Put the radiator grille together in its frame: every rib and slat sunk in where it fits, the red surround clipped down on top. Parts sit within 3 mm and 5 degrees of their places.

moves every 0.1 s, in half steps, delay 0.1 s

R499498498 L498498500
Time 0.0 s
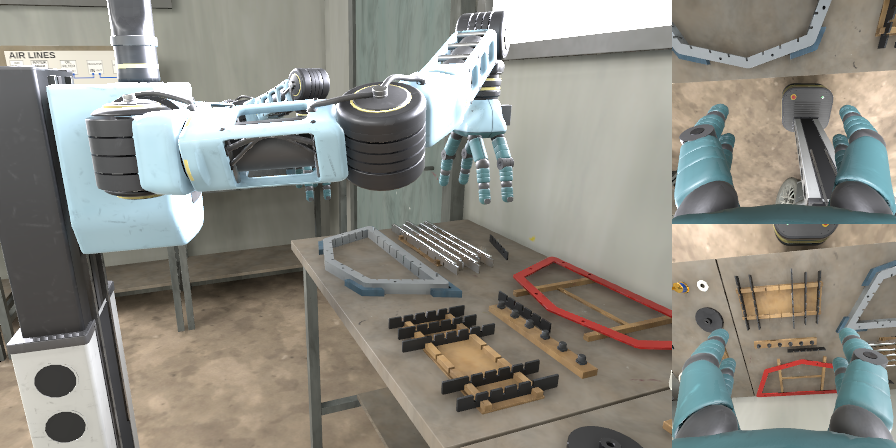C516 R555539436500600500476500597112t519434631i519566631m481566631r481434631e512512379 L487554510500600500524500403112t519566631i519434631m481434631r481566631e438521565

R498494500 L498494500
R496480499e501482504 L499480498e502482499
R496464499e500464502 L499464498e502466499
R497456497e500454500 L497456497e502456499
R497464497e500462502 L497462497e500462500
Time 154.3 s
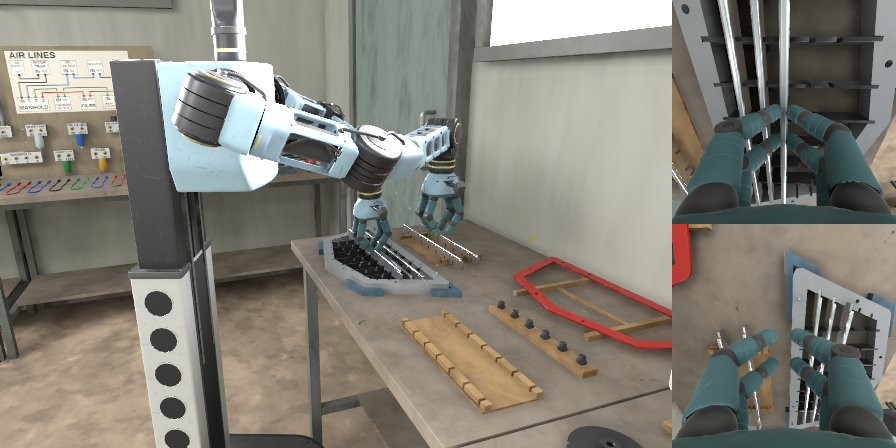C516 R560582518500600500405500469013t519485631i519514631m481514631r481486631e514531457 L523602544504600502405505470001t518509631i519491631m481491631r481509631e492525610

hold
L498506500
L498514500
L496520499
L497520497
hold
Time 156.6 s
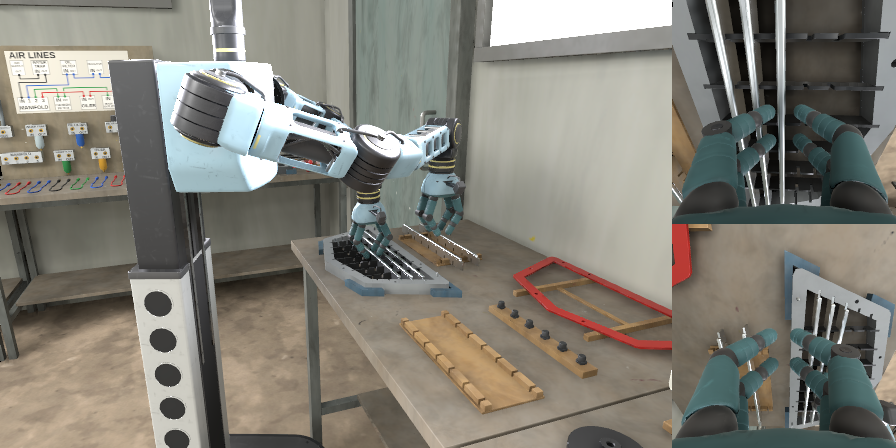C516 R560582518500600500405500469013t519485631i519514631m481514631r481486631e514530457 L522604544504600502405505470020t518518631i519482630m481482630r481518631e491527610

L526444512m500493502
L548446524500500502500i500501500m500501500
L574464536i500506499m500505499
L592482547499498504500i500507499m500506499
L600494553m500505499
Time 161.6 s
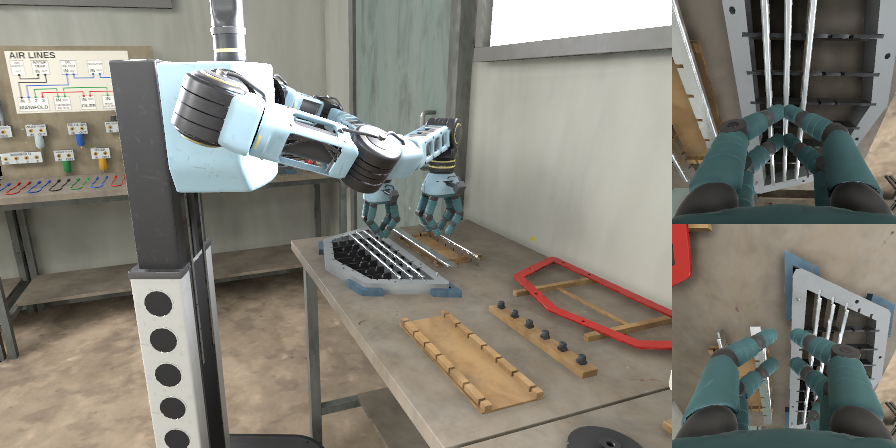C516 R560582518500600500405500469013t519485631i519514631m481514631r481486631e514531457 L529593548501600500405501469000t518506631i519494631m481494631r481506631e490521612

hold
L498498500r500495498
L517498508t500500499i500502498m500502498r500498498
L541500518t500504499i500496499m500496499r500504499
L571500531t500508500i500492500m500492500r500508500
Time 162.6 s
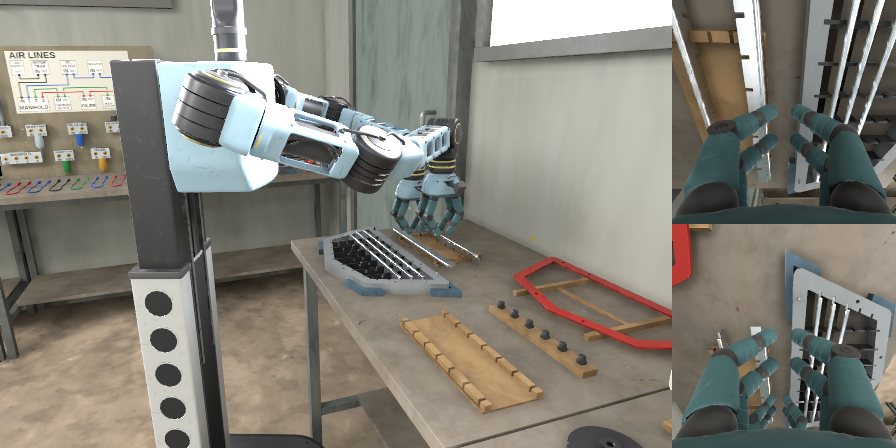C516 R560582518500600500405500469013t519485631i519514631m481514631r481486631e514531457 L553593560499600500405499469013t518515631i519485631m481485631r481515631e495521609

L608502549t500499500
L598504546m500501500r500499500
L578510535
L552518523
L526516512
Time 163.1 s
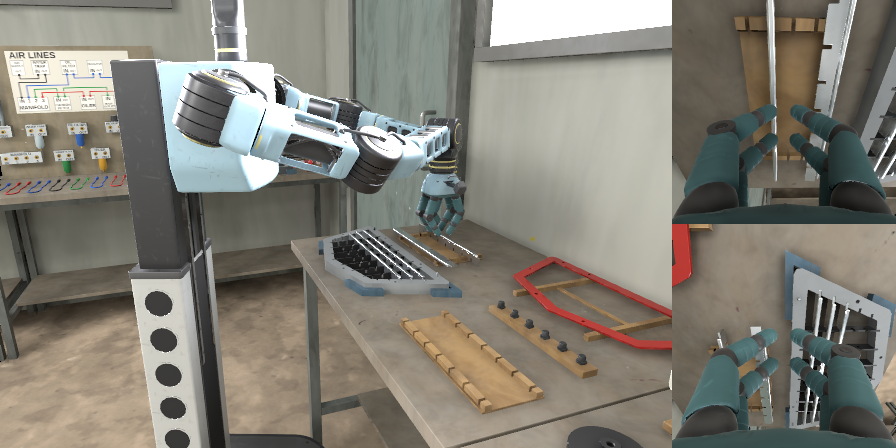C516 R560582518500600500405500469013t519485631i519514631m481514631r481486631e514531457 L575595570499600499405499469013t518514631i519485631m481486631r481514631e505523600

hold
hold
hold
hold
L497516497
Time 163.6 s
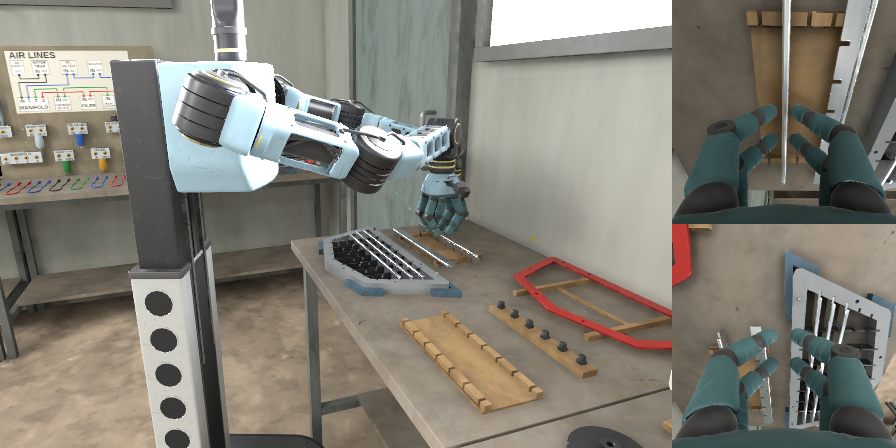C516 R560582518500600500405500469013t519485631i519514631m481514631r481486631e514531457 L578597571500600500405500469013t518514631i519485631m481486631r481514631e507524597

L497534497
L496542499
L496536499
L496522499
hold
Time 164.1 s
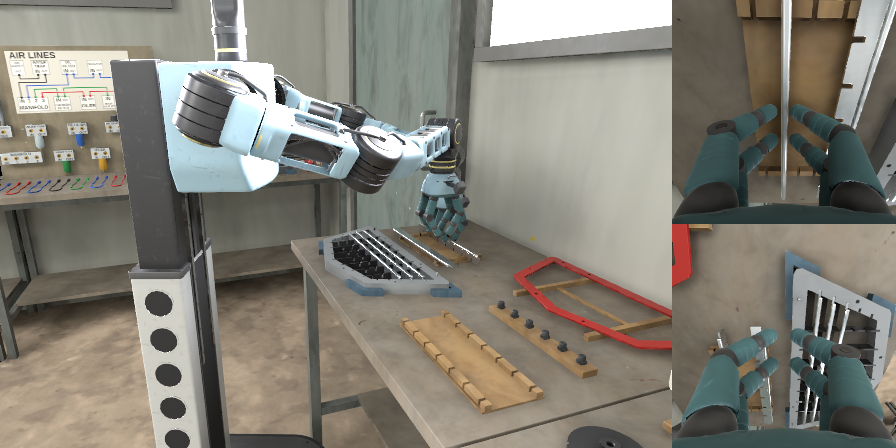C516 R560582518500600500405500469013t519485631i519514631m481514631r481486631e514531457 L577604571500600500405500469013t518514631i519485631m481486631r481514631e508527596

hold
hold
Lt500495500i500504500m500505500r500495500
hold
Lt500494500i500504500r500495500
Lt500499500i500505500m500499500r500495500
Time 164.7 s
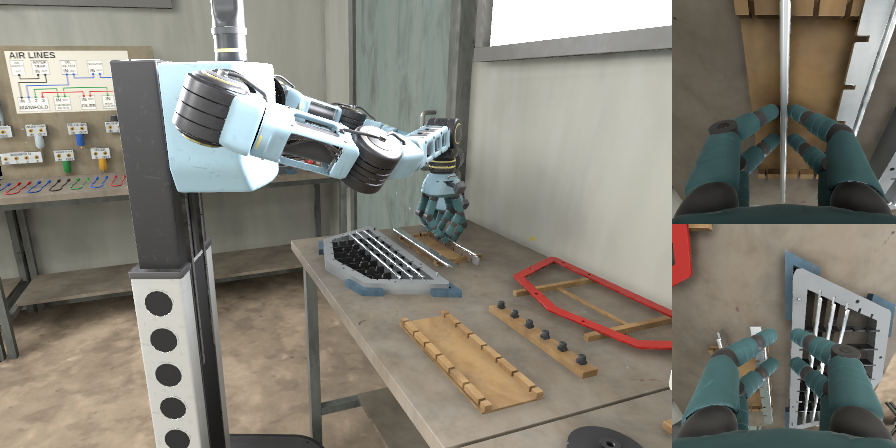C516 R560582518500600500405500469013t519485631i519514631m481514631r481486631e514531457 L577605571500600500405500469007t518511631i519487631m481488631r481511631e508527595

Lt500498499i500501499m500503499r500498499
Lt500490495i500513494m500515493r500487494
Lt500483491i500525486m500527485r500476486
Lt500479488i500531480m500533479r500469480
L497494497i500530481m500532480r500470480
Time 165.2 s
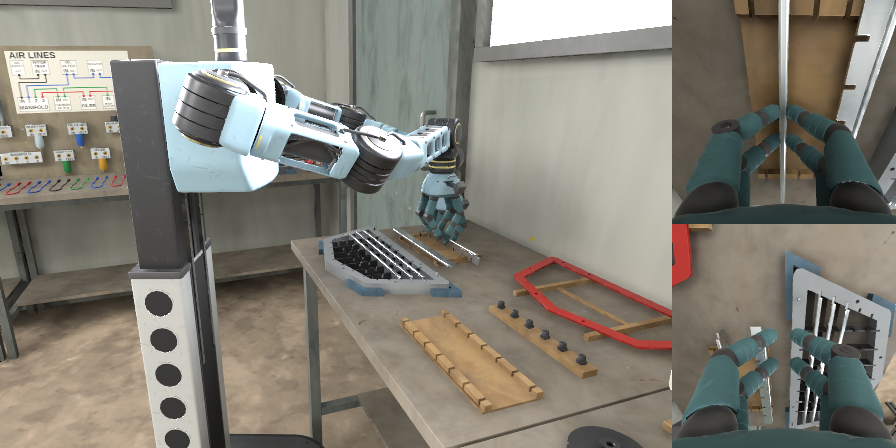C516 R560582518500600500405500469013t519485631i519514631m481514631r481486631e514531457 L577605572500600500405500469002t518508631i519490630m481490631r481508631e508527595

L497476497
L495454497
L485438492r500471481
L467436484
L437454470
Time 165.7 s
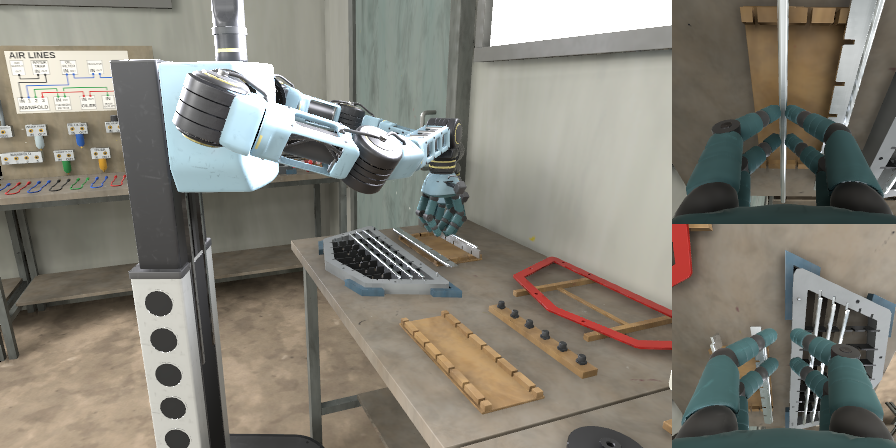C516 R560582518500600500405500469013t519485631i519514631m481514631r481486631e514531457 L577599571501600500405501469001t518508630i519490630m481490631r481508630e506525598

L409476458
L389492449
L384498445
L382498445e464490530
L380500442
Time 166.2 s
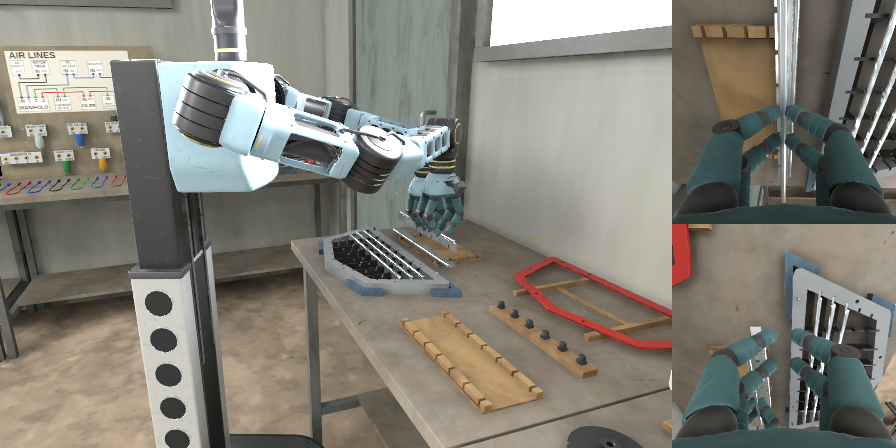C516 R560582518500600500405500469013t519485631i519514631m481514631r481486631e514531457 L558593562502600501405502469001t518508630i519490630m481490631r481508630e497522608

L380500444
L380500444
L382498445
L382500445500500502500
L389502447
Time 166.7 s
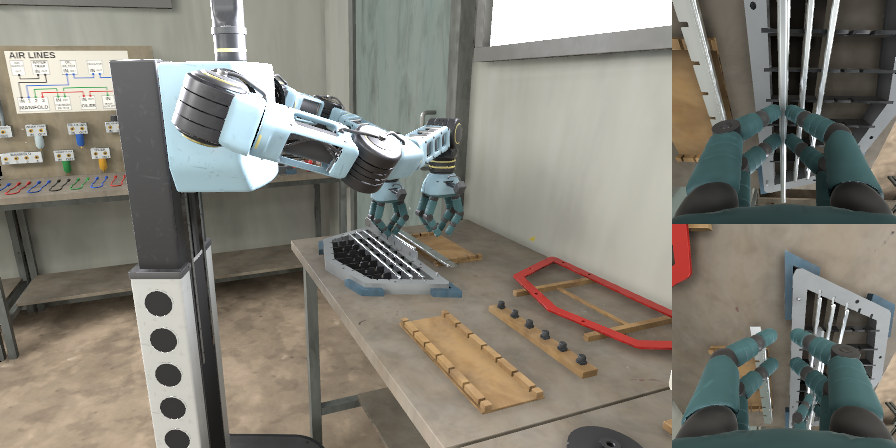C516 R560582518500600500405500469013t519485631i519514631m481514631r481486631e514531457 L531593550501600500405501469001t518508630i519490630m481490631r481508630e490521612

L400504453
L426514466500502502500
L452522478
L478520489
hold
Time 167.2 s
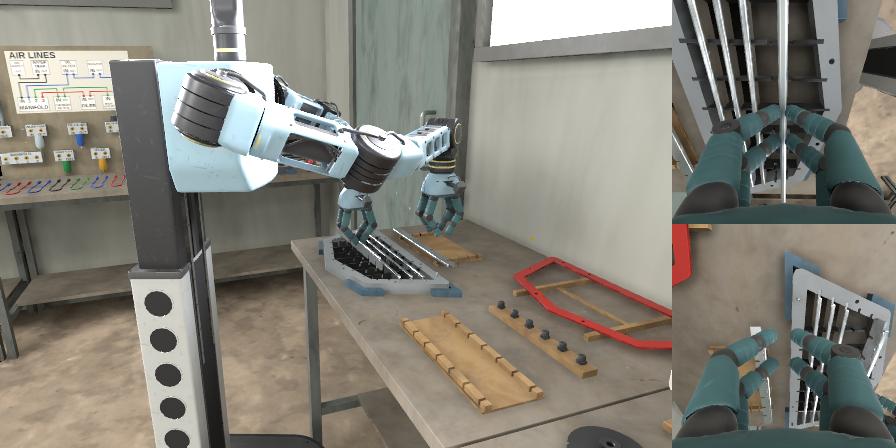C516 R560582518500600500405500469013t519485631i519514631m481514631r481486631e514531457 L512595541501600501405501470001t518508630i519490630m481490631r481508630e489525612

hold
hold
L496502499503500505500
L496508501506500508500
L496512499
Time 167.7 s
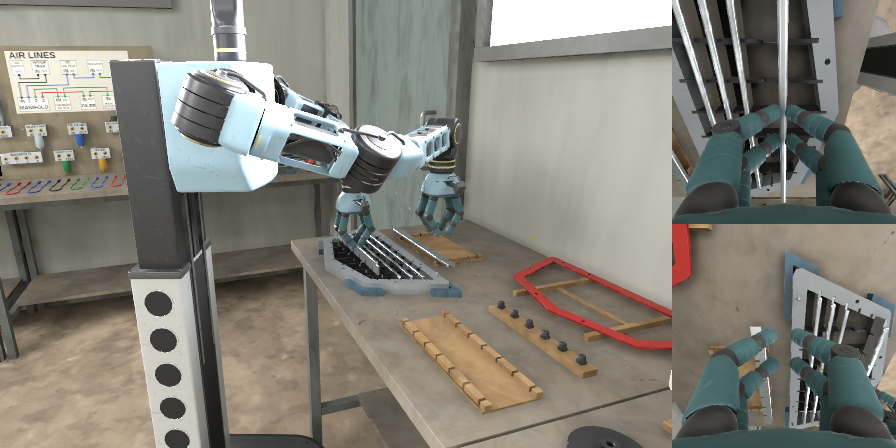C516 R560582518500600500405500469013t519485631i519514631m481514631r481486631e514531457 L511597541499600501405499470001t518508630i519490630m481490631r481508630e490526612

L499512498t500481490i500530481r500470480
L499510496
L499508496
L497508495496500499500
L499512498494500499500
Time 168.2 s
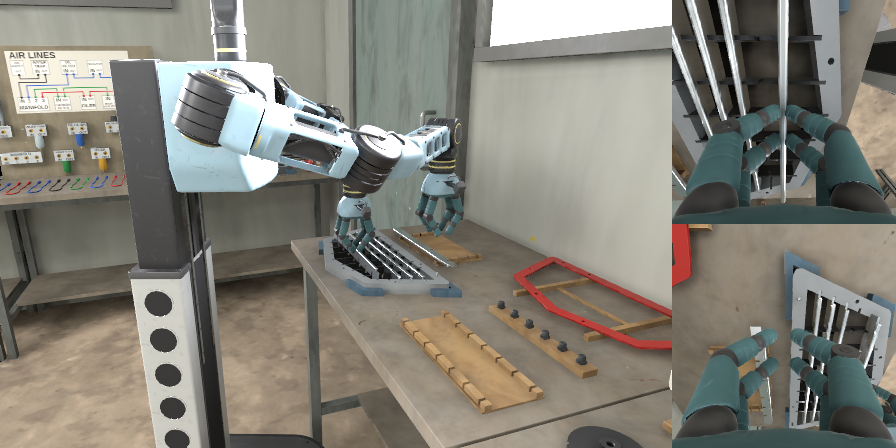C516 R560582518500600500405500469013t519485631i519514631m481514631r481486631e514531457 L511599540497600503405498470001t518508630i519490630m481490631r481508630e491527610

L498510500
hold
hold
hold
L498506500
L498514500
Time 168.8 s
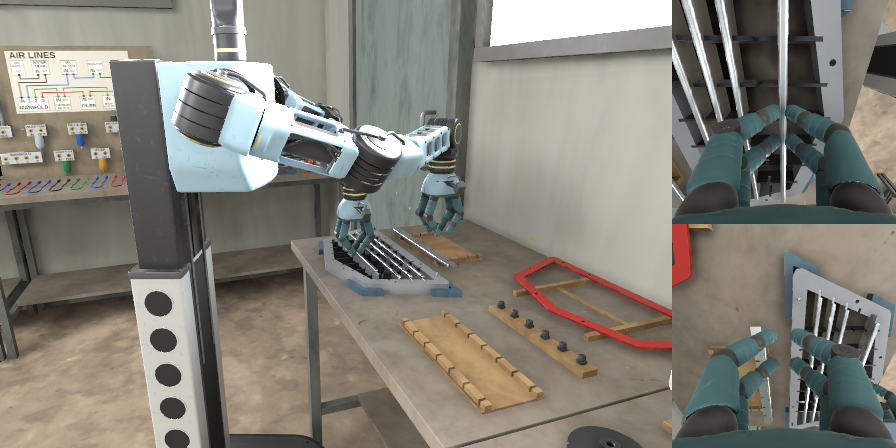C516 R560582518500600500405500469013t519485631i519514631m481514631r481486631e514531457 L511601540498600500405498470001t518508630i519490630m481490631r481508630e490527611

L496520499
L496520499
L498514500
hold
hold
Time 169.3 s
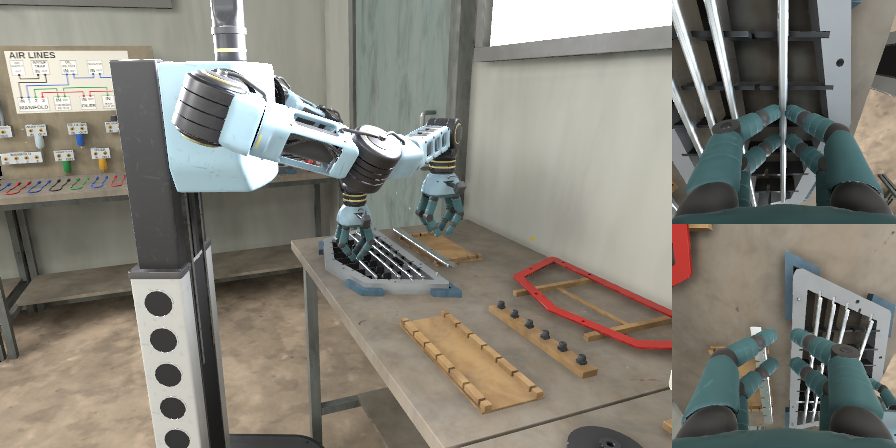C516 R560582518500600500405500469013t519485631i519514631m481514631r481486631e514531457 L511605541498600500405498470001t518508630i519490630m481490631r481508630e490529610

hold
hold
Lt500490496i500516492m500517492r500484492
Lt500499500i500499500m500499500r500499500
Lt500502500i500498500m500498500r500502500
Lt500504500i500496500m500496500r500504500
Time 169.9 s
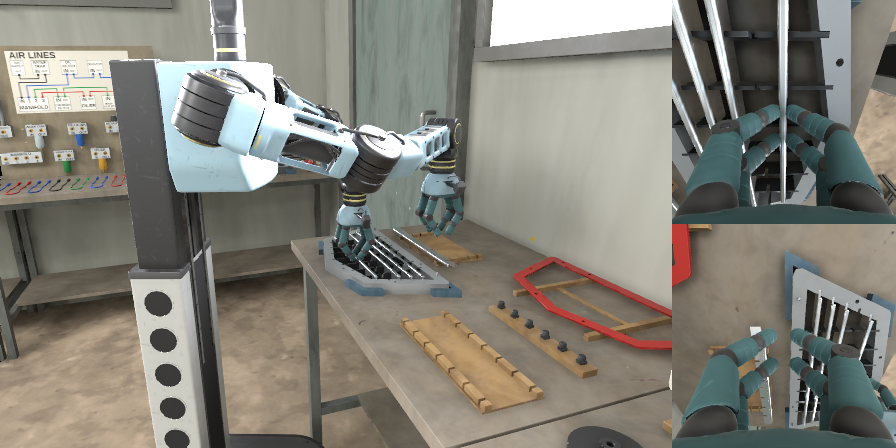C516 R560582518500600500405500469013t519485631i519514631m481514631r481486631e514531457 L510605540498600500405498470004t518509631i519488631m481489631r481509631e490529610

L498502500500500500500t500508500i500493500m500494500r500508500
Lt500508500i500493500m500493500r500509500
Li500497500m500496500r500506500
Lt500502500r500502500
L499494498
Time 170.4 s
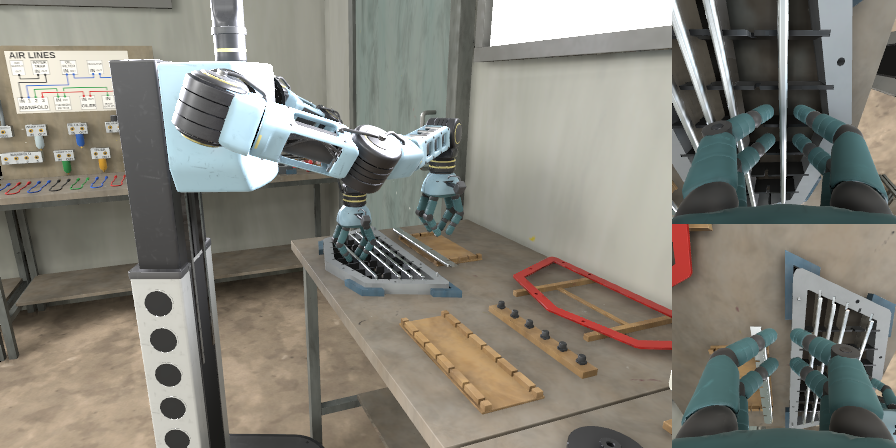C516 R560582518500600500405500469013t519485631i519514631m481514631r481486631e514531457 L510606541498600500405498470020t518518631i519482631m481482631r481518631e490529610

L499490498
L499482498
L499472498
L505456505500494500500
L515438516500482500500
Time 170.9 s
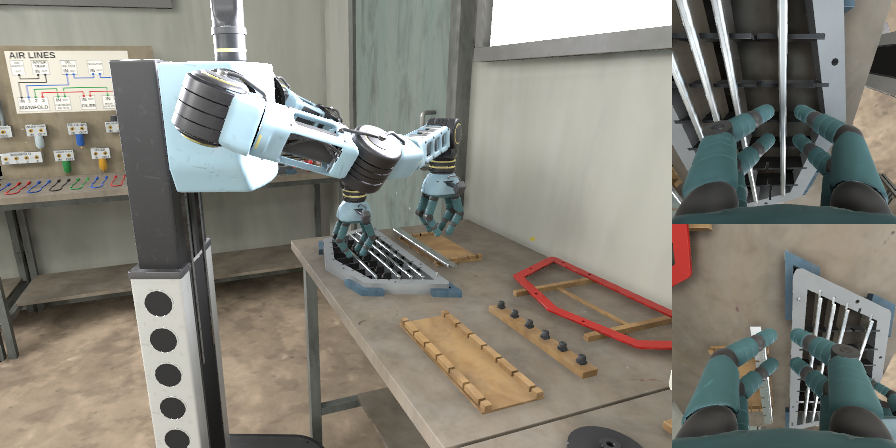C516 R560582518500600500405500469013t519485631i519514631m481514631r481486631e514531457 L511602541498600500405498470020t518518631i519482631m481482631r481518631e490528611

L529430534500462500500
L545434552500440498500
L558440565500424498500
L567444574502416499500
L570446577502414499500
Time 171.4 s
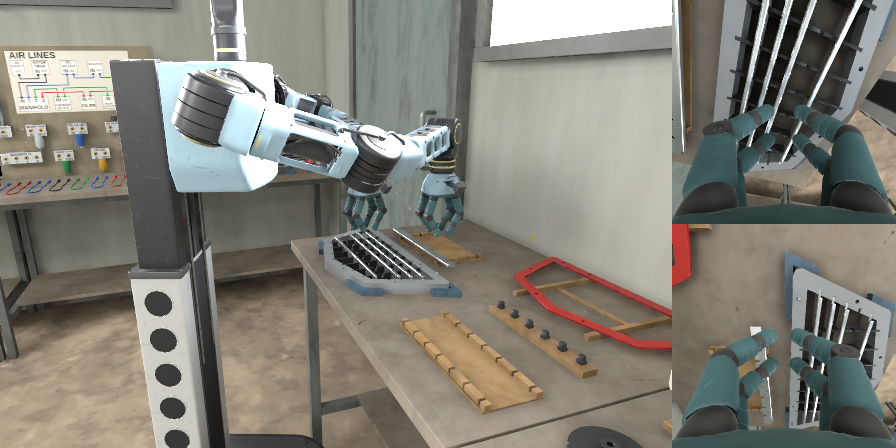C516 R560582518500600500405500469013t519485631i519514631m481514631r481486631e514531457 L518589549499600499420498440020t518518631i519482631m481482631r481518631e484520616

L570448577502414499500
L567450574502418499500
L560454568502426499500
L549462555502438499500
L535470541502452499500
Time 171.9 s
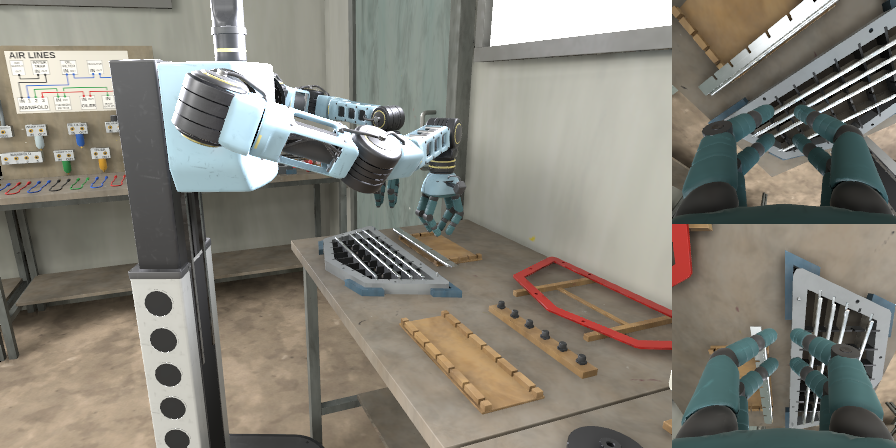C516 R560582518500600500405500469013t519485631i519514631m481514631r481486631e514531457 L535576568499600499479499402020t518518631i519482631m481482631r481518631e478514619

L523480526502468499500
hold
L503496503
hold
L499498498
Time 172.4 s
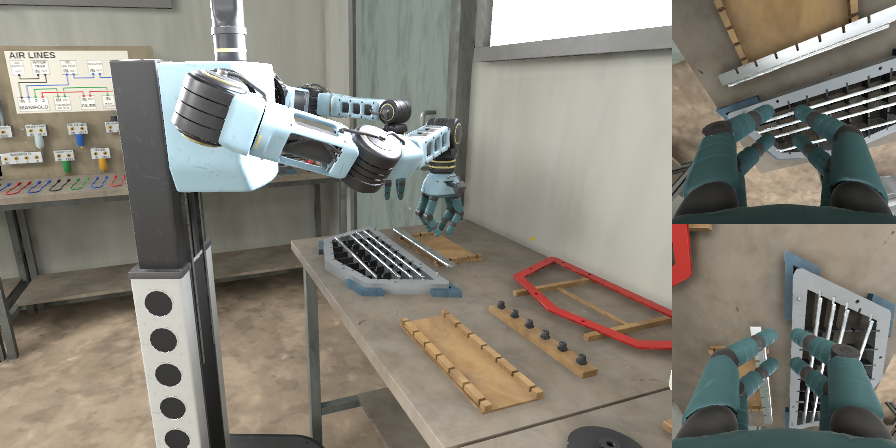C516 R560582518500600500405500469013t519485631i519514631m481514631r481486631e514531457 L540573573500600500497500400020t518518631i519482631m481482631r481518631e478513619

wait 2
R497498495 B500500501
R498498491 B500500503
R498498489500502500500 B500500504
R499500487500504500500 B500500505
R499500485 B500500507
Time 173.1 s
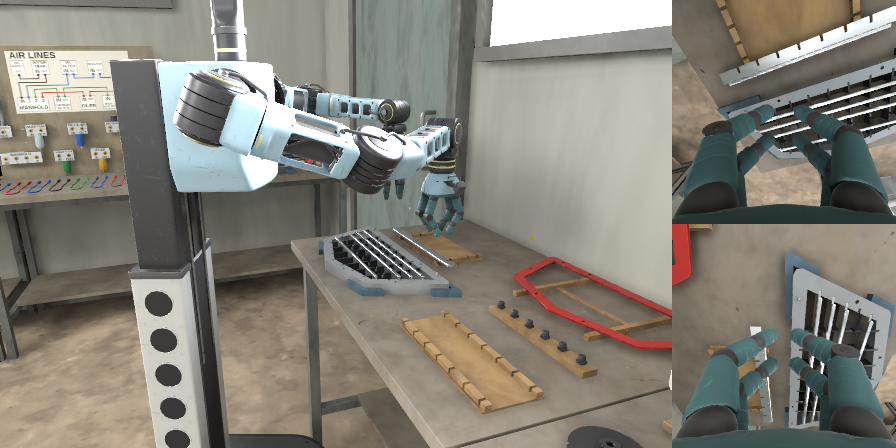C516 R560582518500600500405500469013t519485631i519514631m481514631r481486631e514531456 L539573574500600500498500400020t518518631i519482631m481482631r481518631e478513619

R500498482500504500500 B500500508
R501498478500504500500 B500501509
R502498476500504500500 B500501510
R502500474500506500500 B500500511
R501500471500506500500 B500500513
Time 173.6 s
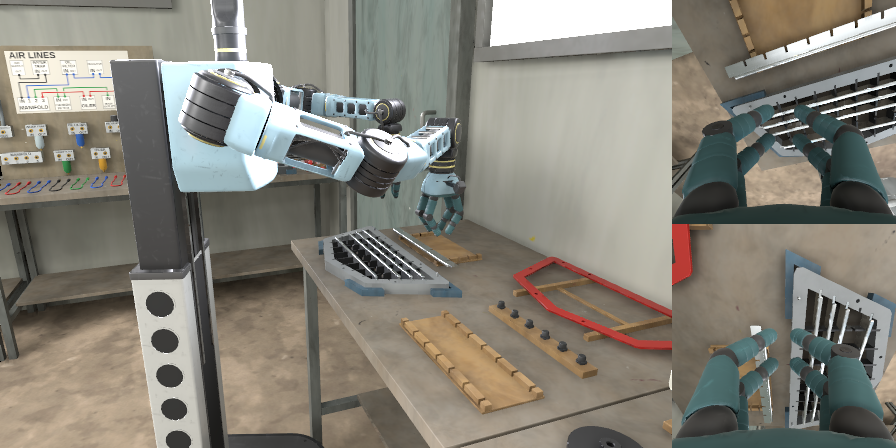C516 R560582518500600500405500469013t519485631i519514631m481514631r481486631e516532456 L536573578500600500501500400020t518518631i519482631m481482631r481518631e474513621

R502498467500506500500 B500500514
R502498466500506500500 B500501515
R503498464500508500500 B500501516
R503500464500508500500 B500500517
R504500460500510500500 B500500518
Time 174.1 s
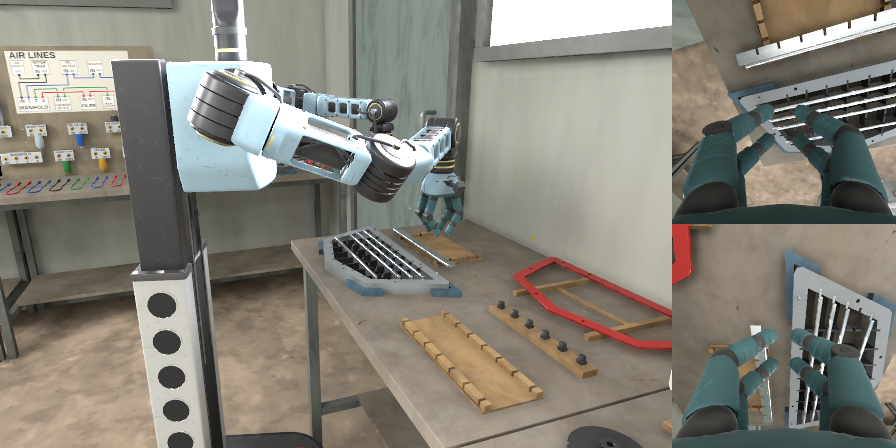C516 R560582519500600500405501468013t519485631i519514631m481514631r481486631e519534454 L531573584500600500507500400020t518518631i519482631m481482631r481518631e467513623

R504498456500510500500 B500501519
R504498456500510500500 B500501519
R504500456500508502500 B500501520
R505500454500510502500 B500500521
R505500452500510500500 B500500522
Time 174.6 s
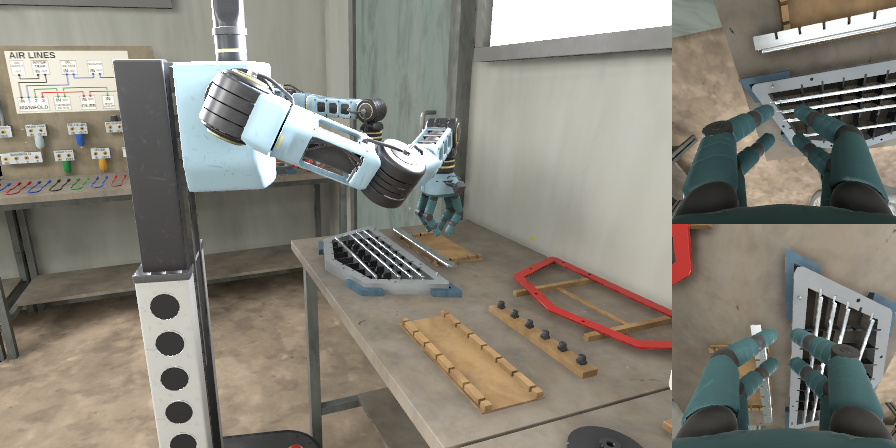C516 R560582519500600500405500468013t519485631i519514631m481514631r481486631e523536452 L525573591500600500514500401020t518518631i519482631m481482631r481518631e457513625

R506498450500510500500 B500501523
R504498448500510500500 B500501523
R504498450500512500500 B500501523
R506500448500512500500e497514462 B500501524
R507500446500512502500 Le504494501 B500501524
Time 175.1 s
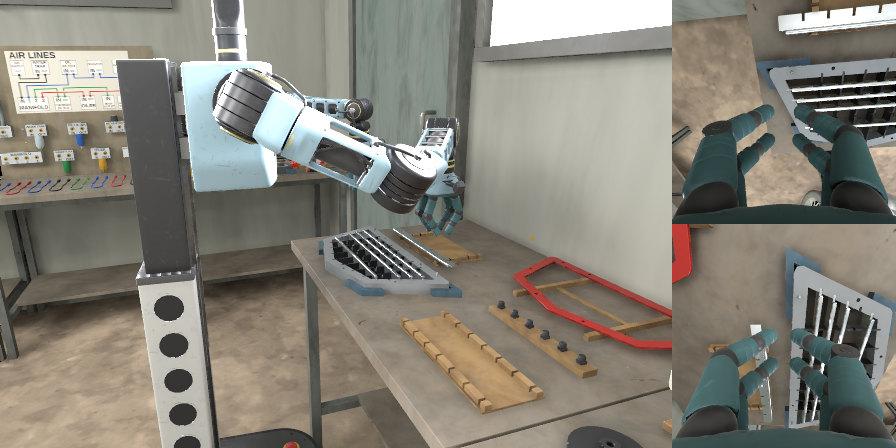C516 R560582519501600501405501468013t519485631i519514631m481514631r481486631e528538450 L516573598500600500523500403020t518518631i519482631m481482631r481518631e446513627

R507500446500512502500 B500500524
R505500444500512500500 B499500524
R507500444500512500500 B499501525
R505498444498512500500 B500501525
R506498448498510500500 B500501525
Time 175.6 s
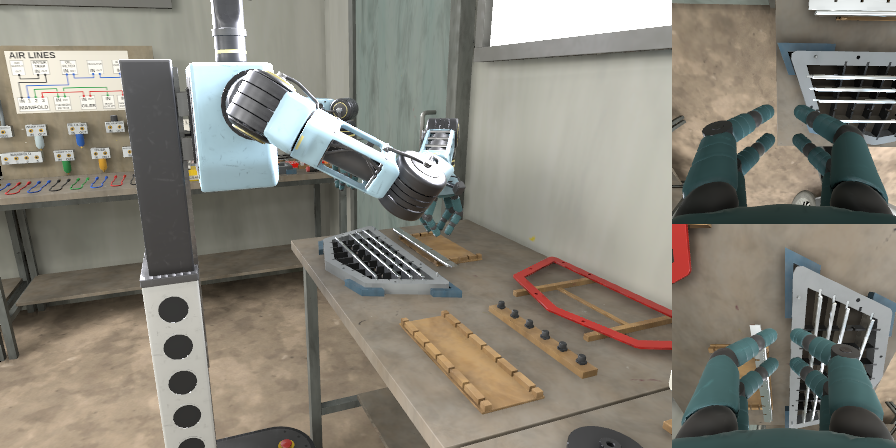C516 R560582519500600501405501469013t519485631i519514631m481514631r481486631e531541448 L506573605500600500532500405020t518518631i519482631m481482631r481518631e434512627

R507500446500512500500 B500501524
R507500446500512502500 B500501524
R507500446500512502500 B500500524
R507500446500510502500 B500500524
R507500446500510500500 B500501523
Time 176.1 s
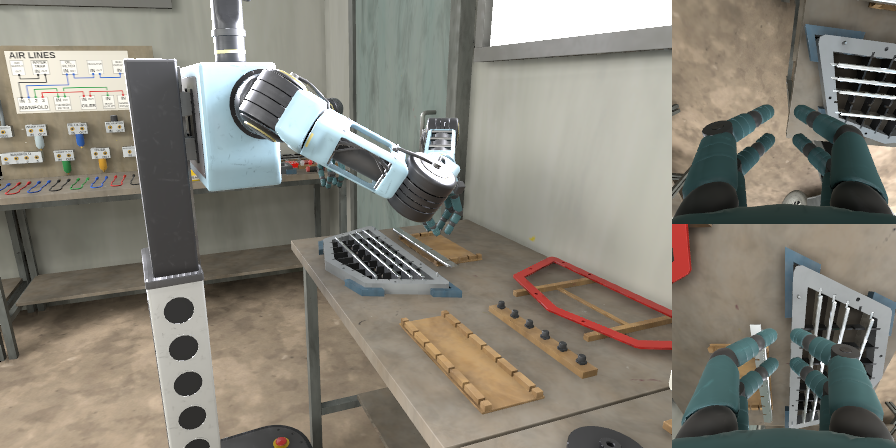C516 R560582519500600500405500468013t519485631i519514631m481514631r481486631e535541447 L495573612500600500541500409020t518518631i519482631m481482631r481518631e421512627

R506498448500510500500 B500501523
R505498452500512500500 B500501522
R505498454500510500500 B500501521
R505500454498510500500 B500500521
R505500454498510500500 B500500521
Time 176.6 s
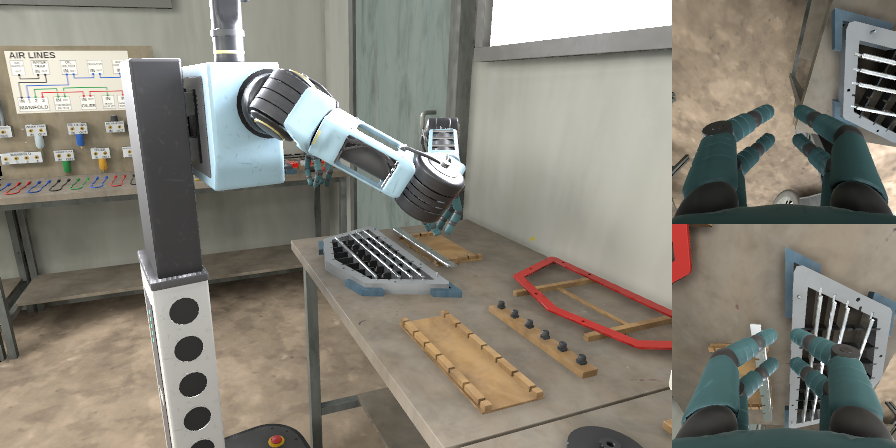C516 R560582519500600501405501468013t519485631i519514631m481514631r481486631e539541446 L485573617500600500548500412020t518518631i519482631m481482631r481518631e410512626

R507500454500510500500 B500501519
R506500458500508502500 B500501518
R503500462500508502500 B500500518
R505498464500508500500 B500500517
R505500464500508500500 B500501515
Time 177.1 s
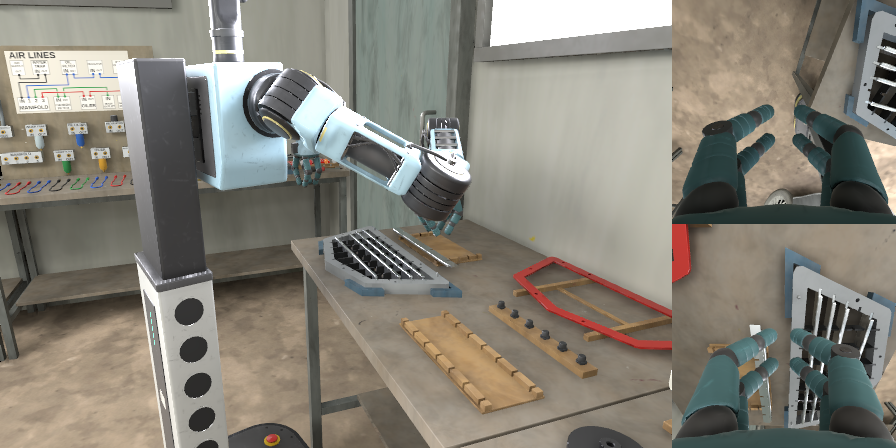C516 R560582519500600500405500468013t519485631i519514631m481514631r481486631e541541445 L477573620500600500554500416020t518518631i519482631m481482631r481518631e401512624

R504500466500508500500 B500501514
R503498470500506500500 B500500514
R503498472500506500500 B500500513
R503500472500506500500 B500500511
R504500476 B500500510
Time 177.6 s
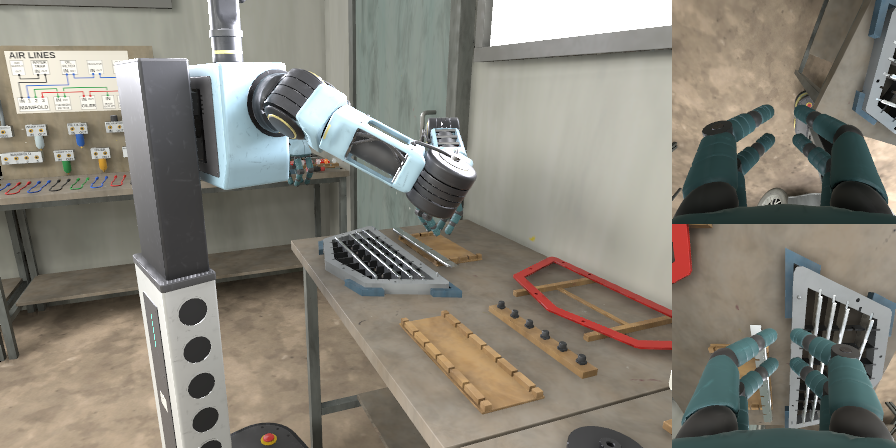C516 R560582519500600501405501468013t519485631i519514631m481514631r481486631e543539444 L470573622500600500559500419020t518518631i519482631m481482631r481518631e394512622

R503500480500504500500 B500501509
R502500482 B500501507
R499498485498504501500 B500500506
R501498488 B500500505
R500500490500502500500 B500500503
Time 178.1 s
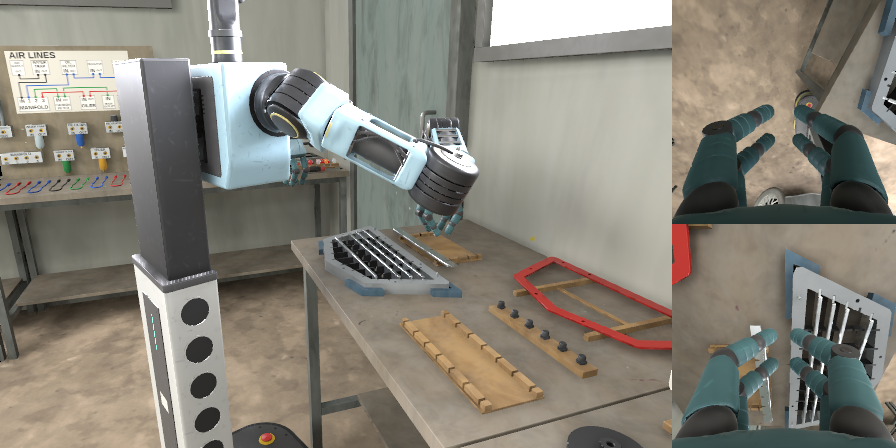C516 R560582518500600500405500469013t519485631i519514631m481514631r481486631e544538444 L466573624500600500561500421020t518518631i519482631m481482631r481518631e390512620

R500500492 B500500502
hold
hold
hold
Rt500497501i500503501m500503501r500497501
Rt500485504i500515504m500515504r500485504
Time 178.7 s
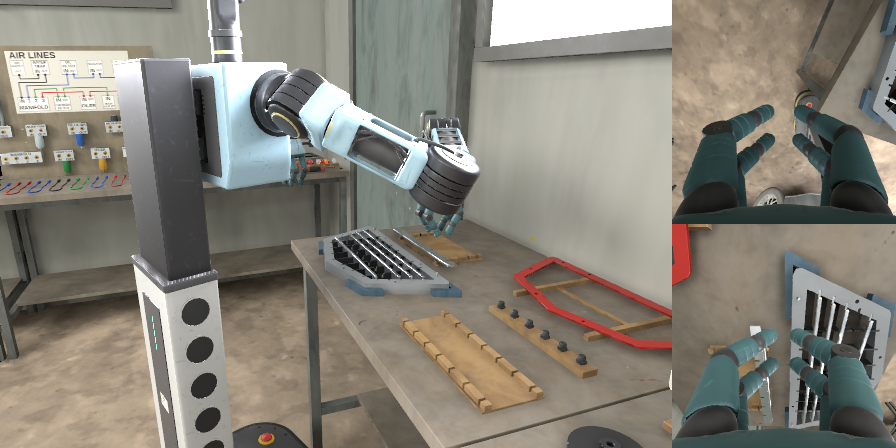C516 R560582518500600500405500469013t519485631i519514631m481514631r481486631e544538444 L465573624500600500562500421020t518518631i519482631m481482631r481518631e389512620

Rt500467504i500533504m500533504r500467504
Rt500461500i500543500m500544500r500457500
Rt500466496i500538496m500538496r500462496
Rt500479495
hold
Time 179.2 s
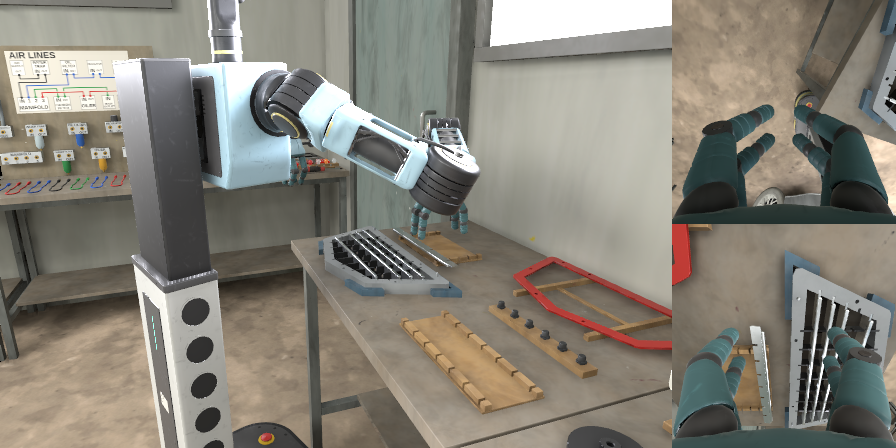C516 R560582518500600500405500469094t519444634i519555634m481555634r481445634e544538444 L465573624500600500562500421020t518518631i519482631m481482631r481518631e389512620

Rt500496499
hold
R500500502500490500500t500513500i500488500m500488500r500512500
R500500508500472498500t500513500m500488500
R501502515500450498500t500511500i500489500m500489500r500511500
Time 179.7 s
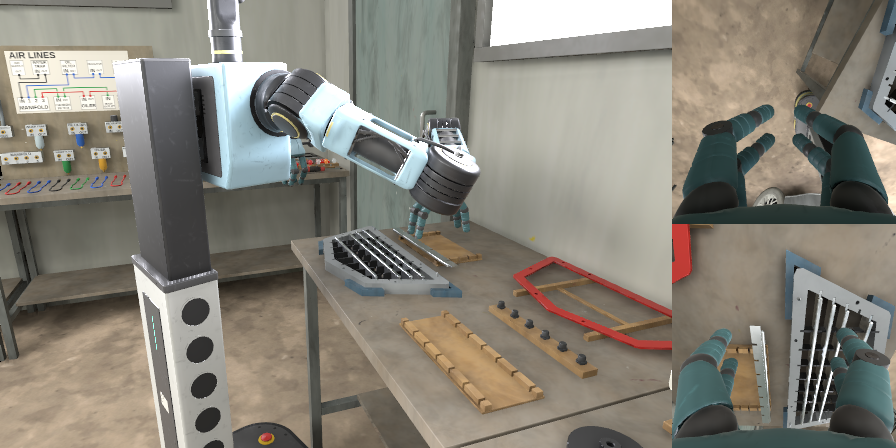C516 R560582518500600500406500465102t519441631i519560632m481560632r481440632e545538444 L465573624500600500562500421020t518518631i519482631m481482631r481518631e389512620

R503504523502428499500t500511500i500490500m500490500r500511500
R502506527502414499500t500512495i500489498m500489498r500511498
R503506530503406497500t500511491i500489494m500489495r500511494
R504506528503404497500t500517482i500488487m500488487r500513486
R504504528502404499500t500514485i500484483m500484483r500516483
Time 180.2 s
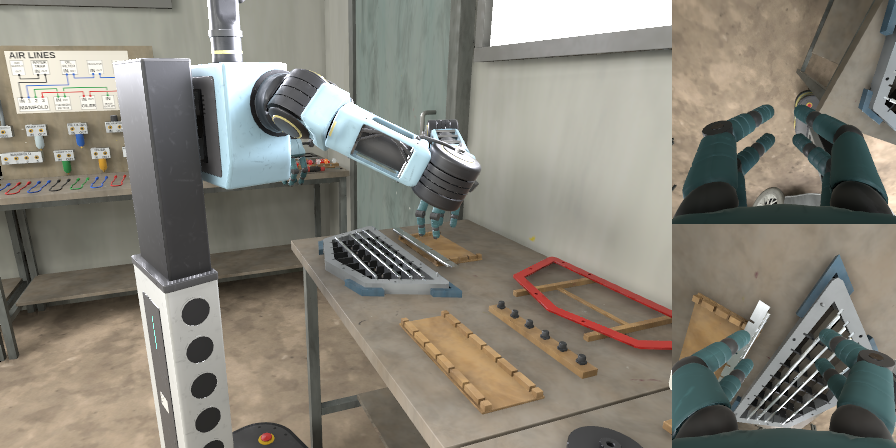C516 R561583524501600502444502417066t519460624i519543628m481543629r481458628e546537448 L465573624500600500562500421020t518518631i519482631m481482631r481518631e389512620

R505504530502404499500t500510489i500486485m500486485r500513485
R503506530502404499500m500490490r500509491
R505506530504406499500m500497496r500503496
R503506530504406499500i500500499m500501500r500500499
R504506528504404501500t500503499i500497499m500497499r500503499
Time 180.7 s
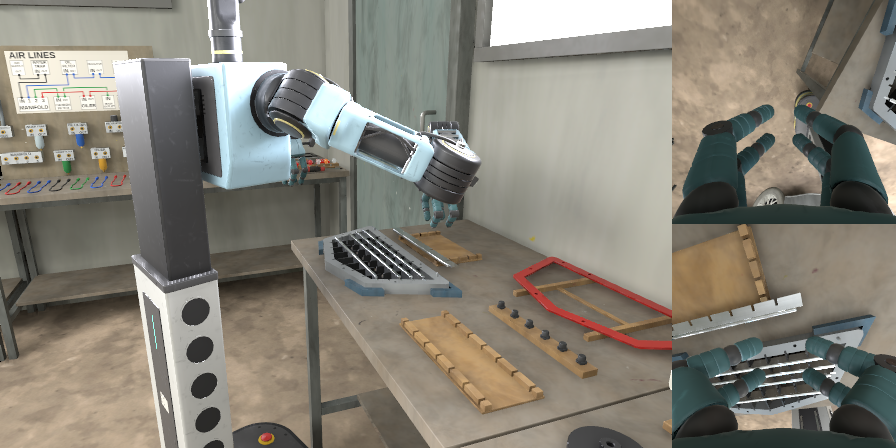C516 R562585532499600504516504401037t518474611i519527611m481527612r481473611e548536454 L465573624500600500562500421020t518518631i519482631m481482631r481518631e389512620

R506504528504404501500t501500500i500499499m500499498r500501499
R506504528504404501500t500502499i500497499m500497499r500503499
R505504530504404501500t500499500i500500499m500500499r500500499
R503506530504404501500i500501500r500499500
R503506530502404500500
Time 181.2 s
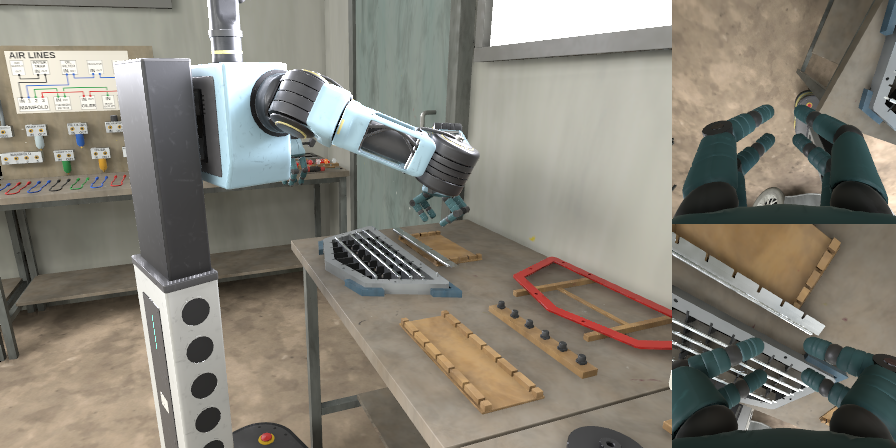C516 R563586539495600503580506440034t519475610i519525610m481525611r481475610e549534461 L465573624500600500562500421020t518518631i519482631m481482631r481518631e389512620

R503504530502406500500m500501500
R503506530501406502500
R506510528501410502500
R504520526501418502500
R502532519502438500500
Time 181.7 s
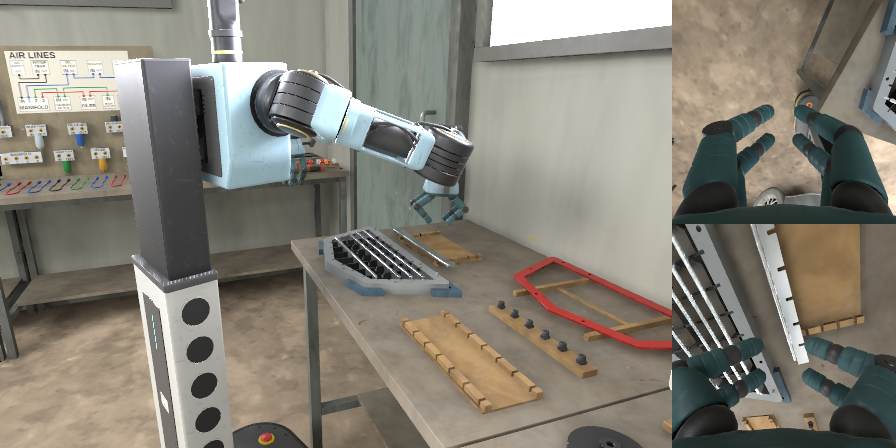C516 R564589546491600499599509510036t519474610i519526611m481526611r481474611e549532471 L465573624500600500562500421020t518518631i519482631m481482631r481518631e389512620

R500546508502466499500
R500552500500486498500
R499550498
R499538498
hold
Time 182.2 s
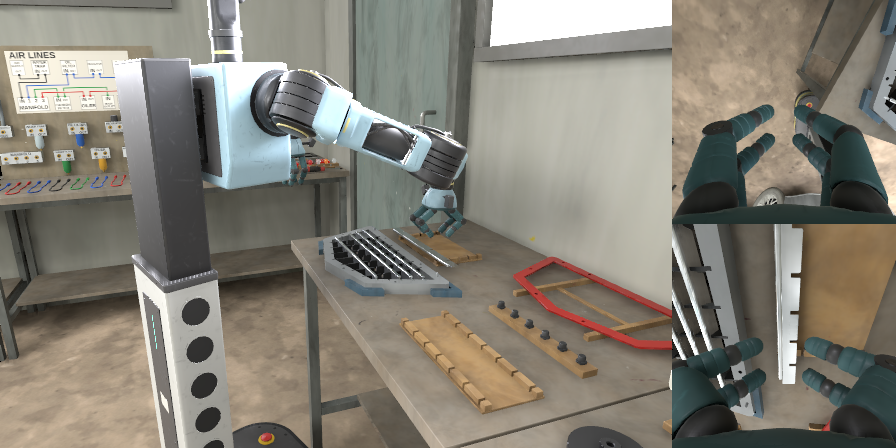C516 R565599548492600497594509532036t519474610i519526611m481526611r481474611e548534476 L465573624500600500562500421020t518518631i519482631m481482631r481518631e389512620

R499506498
hold
hold
hold
R498520501
R497542503
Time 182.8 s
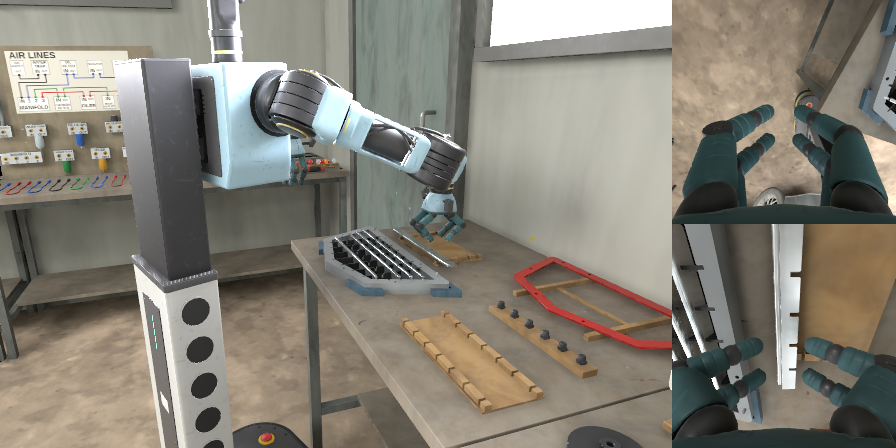C516 R565601548492600497595508531036t519474610i519526611m481526611r481474611e547535476 L465573624500600500562500421020t518518631i519482631m481482631r481518631e389512620

R497552503
R498546501
R498536500500500500500
R499526498
R499516498
